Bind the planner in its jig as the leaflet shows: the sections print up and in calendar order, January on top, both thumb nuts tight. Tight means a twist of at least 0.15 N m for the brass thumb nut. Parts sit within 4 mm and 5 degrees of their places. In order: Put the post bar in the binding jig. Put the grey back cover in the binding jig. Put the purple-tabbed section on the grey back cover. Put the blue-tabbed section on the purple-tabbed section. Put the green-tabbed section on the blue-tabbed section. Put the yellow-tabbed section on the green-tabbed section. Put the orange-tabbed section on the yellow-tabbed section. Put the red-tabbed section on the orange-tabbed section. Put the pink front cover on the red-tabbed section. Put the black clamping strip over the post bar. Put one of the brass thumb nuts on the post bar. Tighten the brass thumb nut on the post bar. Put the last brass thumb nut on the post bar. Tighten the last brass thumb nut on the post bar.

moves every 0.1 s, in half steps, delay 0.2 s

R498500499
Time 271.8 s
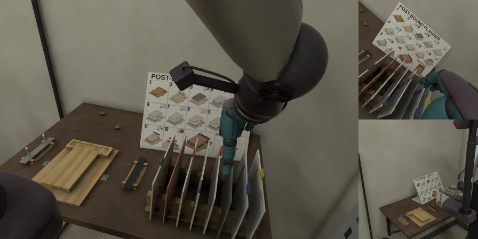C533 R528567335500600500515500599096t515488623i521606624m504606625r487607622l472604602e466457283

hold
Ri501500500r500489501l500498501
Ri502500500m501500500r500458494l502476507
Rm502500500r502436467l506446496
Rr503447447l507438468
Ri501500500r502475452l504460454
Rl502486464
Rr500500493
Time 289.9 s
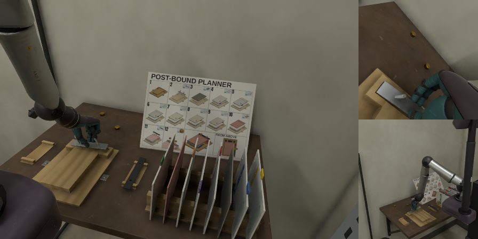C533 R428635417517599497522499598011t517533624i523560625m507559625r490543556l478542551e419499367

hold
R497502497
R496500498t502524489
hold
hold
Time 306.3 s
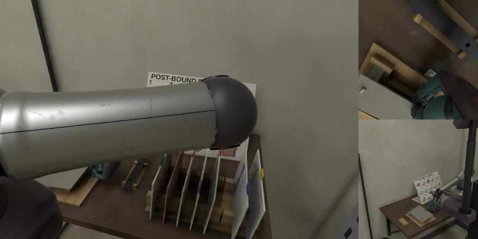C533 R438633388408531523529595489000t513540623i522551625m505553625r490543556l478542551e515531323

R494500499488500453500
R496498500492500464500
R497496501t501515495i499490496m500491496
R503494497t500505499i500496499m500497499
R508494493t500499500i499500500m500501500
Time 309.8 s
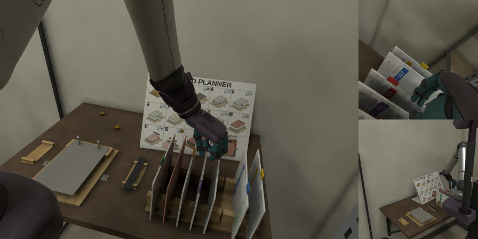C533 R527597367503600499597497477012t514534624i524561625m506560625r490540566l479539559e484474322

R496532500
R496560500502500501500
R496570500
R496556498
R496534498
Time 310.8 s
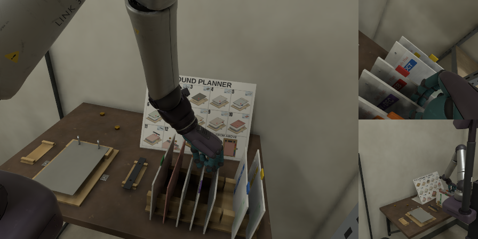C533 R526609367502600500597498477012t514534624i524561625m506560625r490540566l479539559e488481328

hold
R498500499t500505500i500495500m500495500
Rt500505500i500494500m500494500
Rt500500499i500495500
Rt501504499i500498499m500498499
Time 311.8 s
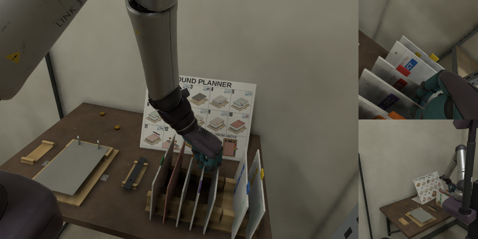C533 R526609367502600500597498477000t515540624i523554625m507554625r490540564l479539557e488481328

R499492497
R501468498r500500497l500500498
R502436496r500500497l500500498
R503398497
R502372495i497490496r500501497l500501498
R503356497
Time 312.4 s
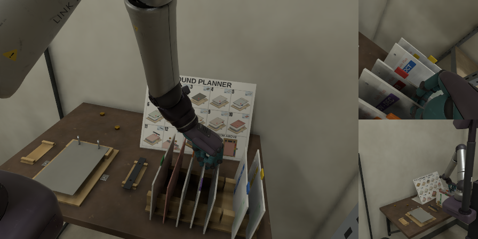C533 R527604367502600500597498477000t515540624i524554625m507554625r490540559l479540554e485476325

R504352495
R503350497
R501352498r499501499l500501499
R487368500501500507500
R467392505503500517500
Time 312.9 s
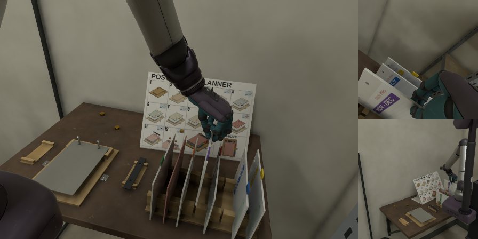C533 R528576367503600500597497477000t515540624i524554625m507554625r490541557l479540552e472462311

R440432512506500529500
R417470517509500539500t502522491r500502499
R402498522510500546500
R395512523508500550500
R393518524510502551500
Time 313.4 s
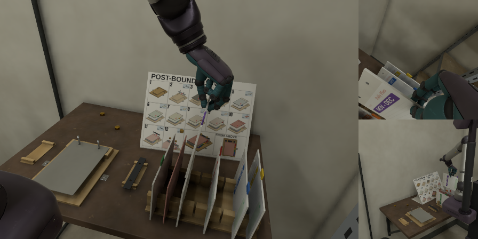C533 R518560369488599503596512477000t515540624i524554625m507554625r490543556l478541551e465457303

R390520525510502551500
R390520525510502551500
R390522525509500552500e543518489
R391526523511500553500e565528483
R393532522511502553500e589542479
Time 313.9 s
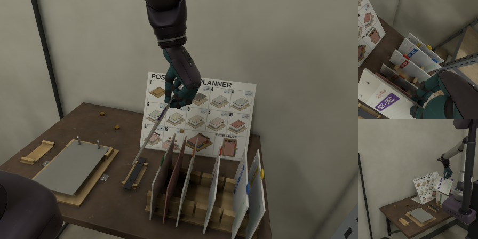C533 R496564374457590510587544478000t515540624i524554625m507554625r490543556l478541551e468458302

R399538520512502551500e607556478
R401544519510502551500e619576479
R406554519510502551500e628596484
R410562519510502551500e635616489
R415572518512502551500e635638493
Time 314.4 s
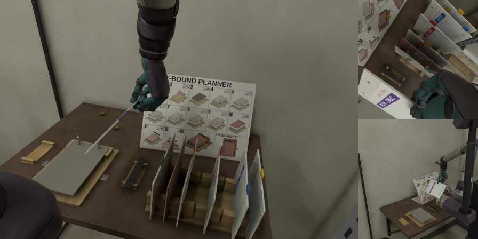C533 R475570379429569516567572482000t515540624i524554625m507554625r490543556l478541551e487469298

R417580517512502551500e632660494
R421588515512502551500e626690494
R423592515512502551500e607700496
R424596514510502551500e583698507
R423596515511502549500e558688513
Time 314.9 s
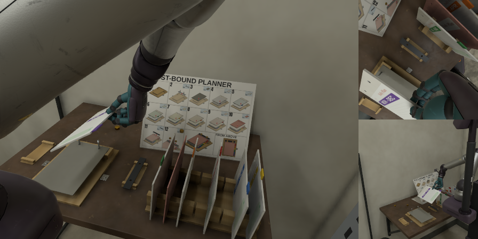C533 R458584384411540520538592487000t515540624i524554625m507554625r490543556l478541551e513500297

R424598514511502549500e539682511
R426600513511502549500e524682511
R436600510510502542500
R450600508507502534500
R465596504
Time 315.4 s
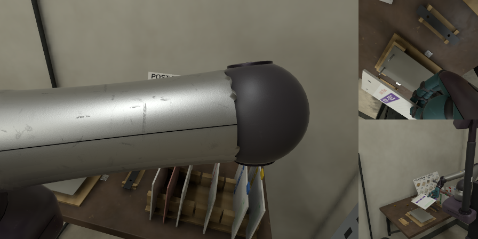C533 R444602387403507523505600494000t515540624i524554625m507554625r490543556l478541551e521536299

R478590501
R487564499
hold
hold
hold
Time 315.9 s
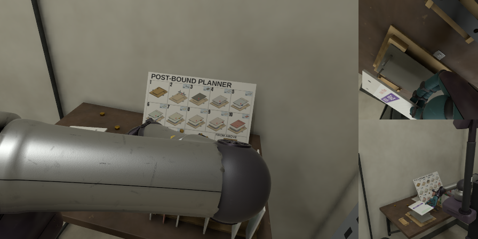C533 R438618388403495524494600496000t515540624i524554625m507554625r490543556l478541551e519554301

hold
hold
R499510497502500501500
R499520497504502502500
R499524497
R501520498
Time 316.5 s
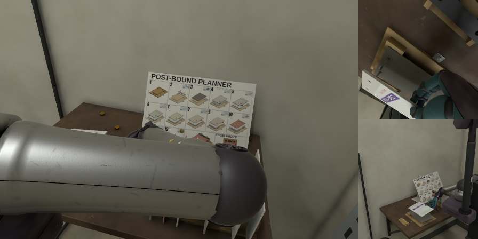C533 R438620388403495524494600496000t515540624i524554625m507554625r490543556l478541551e519555301

R501514498
R501510498
R501506498
R501506498
hold
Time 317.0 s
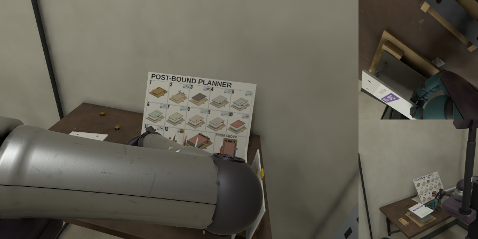C533 R438624388403494525493600497000t515540624i524554625m507554625r490543556l478541551e519558300

R497506497
R497506497e500498504
R498508499
R502508501500498500500
R503508503500496500500
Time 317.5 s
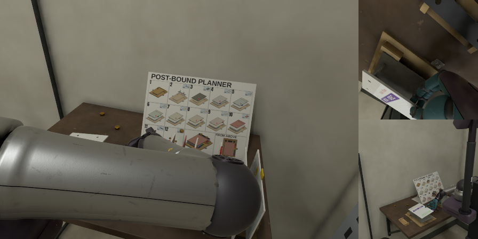C533 R438625388403494524493600498000t515540624i524554625m507554625r490543556l478541551e519558301

R498508499500500500500
R495510496500506500500
R499510497500502500500
R504510500499496502500
R506508501499496502500
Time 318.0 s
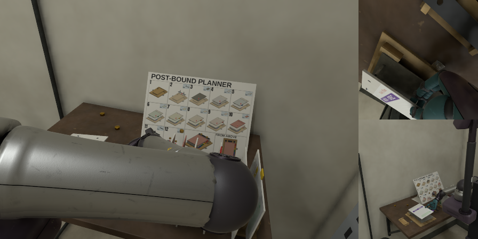C533 R438626388403495525494600498000t515540624i524554625m507554625r490543556l478541551e518559301

R504508502499500502500
R504508502t503523489i498491496m498490495
R503508499
hold
hold
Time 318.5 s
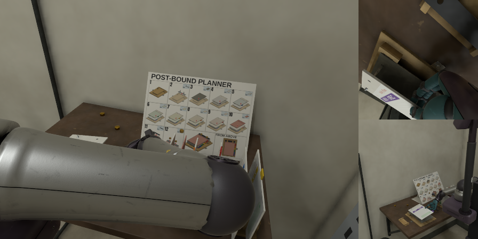C533 R438627388403494523494600498000t515540624i524554625m506554625r490543556l478541551e518560302

hold
hold
R503490497498502499500
R505478498
R505476498
hold
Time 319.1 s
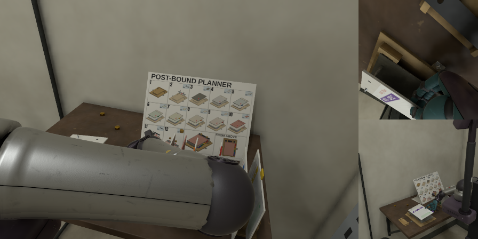C533 R437627388403494524494600497000t515540624i524554625m506554625r490543556l478541551e518559302

hold
hold
hold
hold
hold
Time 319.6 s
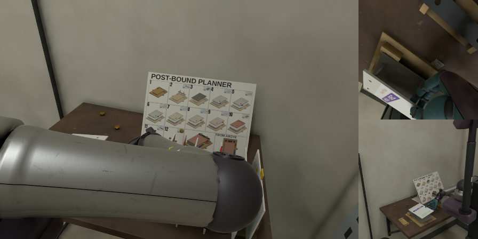C533 R438624388403495525494600497000t515540624i524554625m506553624r490543556l478541551e519557301

R497492497
R496486498502502501500
R496484498
Rt502523490m500491496
hold
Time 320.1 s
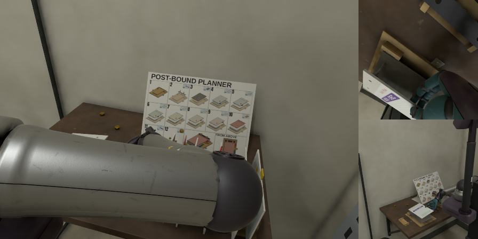C533 R438623388403495525494600498000t515540624i524554625m506553625r490543556l478541551e519556301

R499498497
hold
hold
hold
R501504498499498502500
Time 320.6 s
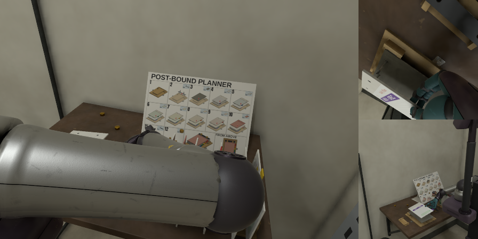C533 R438622388403494525494600498000t515540624i524554625m507554625r490543556l478541551e519556300

R503506499500496500500
R503508499
R501508498500496500500
R500508496
R500506496
R499506497
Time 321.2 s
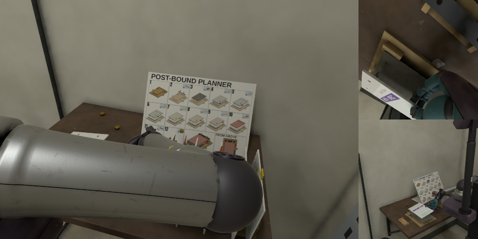C533 R439624388403494523494600497000t515540624i524554625m507554625r490543556l478541551e519557301

R497506501
R497508501
R496508498
R495510496500504500500
R494510495
